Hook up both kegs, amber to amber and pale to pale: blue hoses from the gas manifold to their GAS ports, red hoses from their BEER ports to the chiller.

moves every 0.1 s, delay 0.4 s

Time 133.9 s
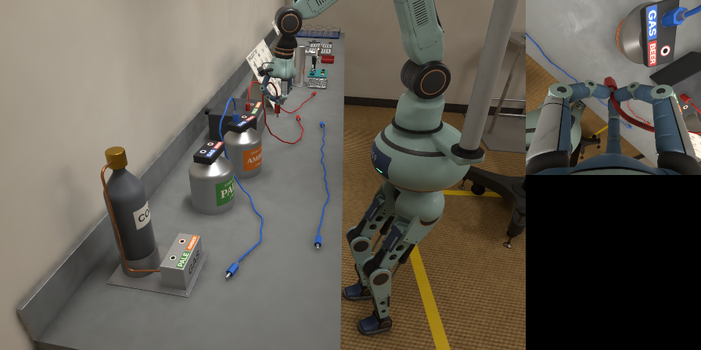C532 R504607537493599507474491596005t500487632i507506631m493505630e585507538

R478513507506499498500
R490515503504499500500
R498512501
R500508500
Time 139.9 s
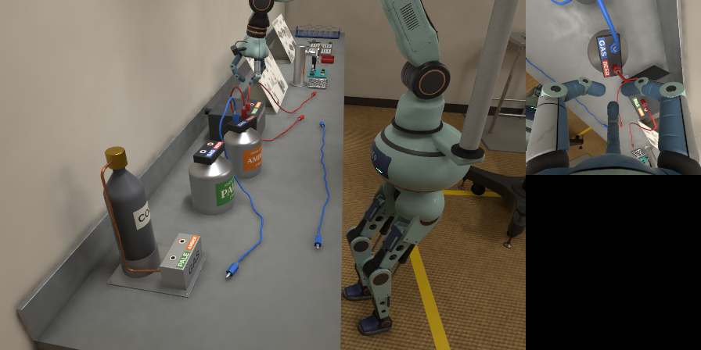C532 R488592543484599505462489592025t500479633i518510633m482510632e581509540

R529513558518482501500
R529513559519482500500m501500500
R529513559519482498500
R530513559520482496500
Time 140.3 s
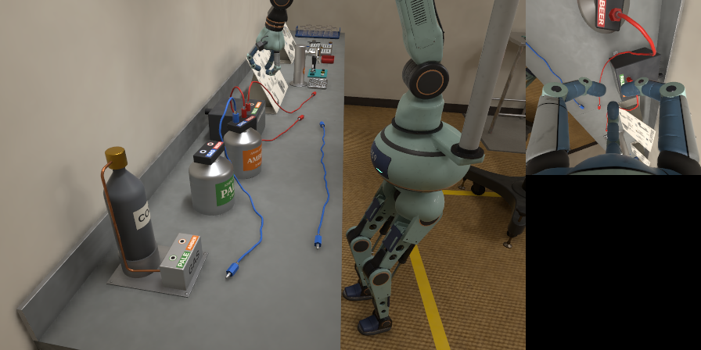C532 R501592566480596519441473576025t500480633i518510633m482510632e594503544

R530513559520482495500
R530514560519482493500
R529514560518482491500
R529514560517483488500
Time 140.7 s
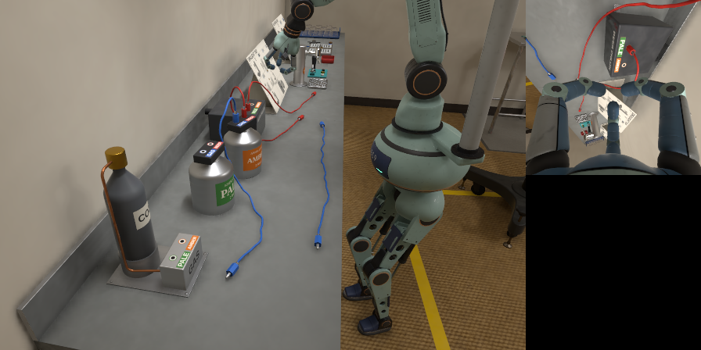C532 R514597592472589537424456548025t500480633i518510633m482510632e603500546

R529513559516484486500
R529512559514485484500
R529513559512485481500
R527514560510485479500
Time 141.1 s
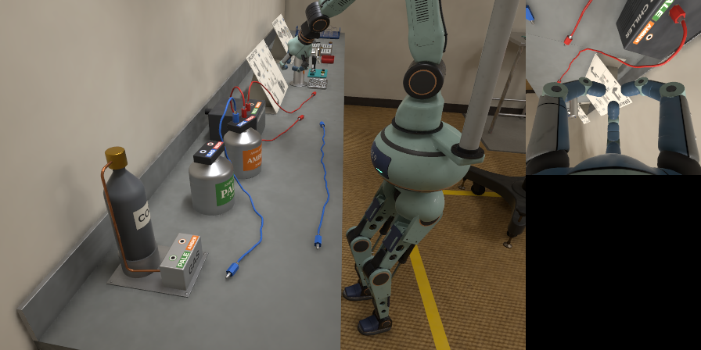C532 R526603618468579552411456512024t500480633i518510633m483510632e604500550

R526516560508486478500
R525519560506487476500
R522522558504488475500
R519527557502488475500
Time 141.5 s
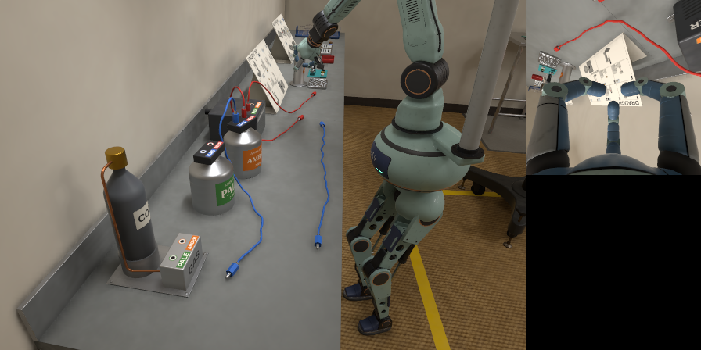C532 R541609647474575561404484479024t500480633i518510633m483510632e598504564

R516531555501488475500
R514535555500488475500
R513537556499488475500
R513539555498488476500
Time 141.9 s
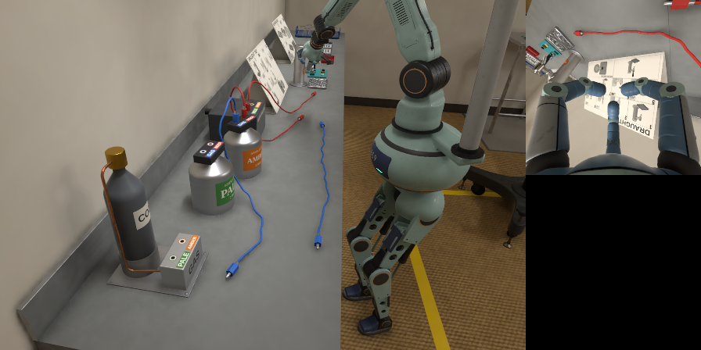C532 R551618672489577562411520460024t500480633i518510633m483510632e592513582

R513540555498488477500
R513541553498489479500
R512541550498489482500
R511539542499491486500
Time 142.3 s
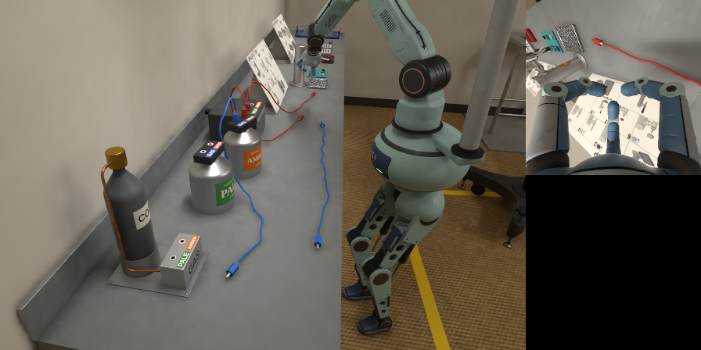C532 R558632696507579561433549445024t500480633i518510633m483510632e585532602

R510535533500493489500
R506527521500495492500
R504521513501496495500
R502514508
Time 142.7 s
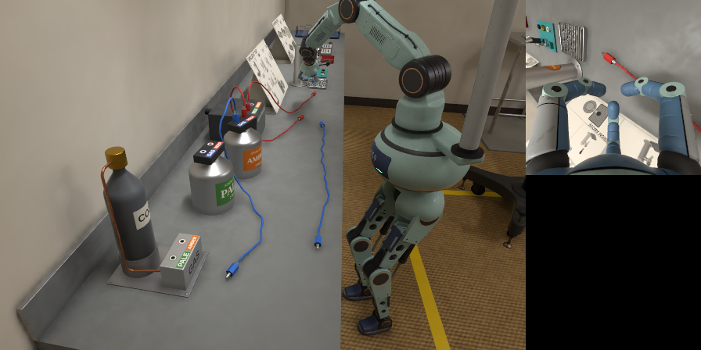C532 R563647716520578559457561434024t500480633i518510633m483510632e582551614

R501509504
R501506502500500500500
R501503502
hold
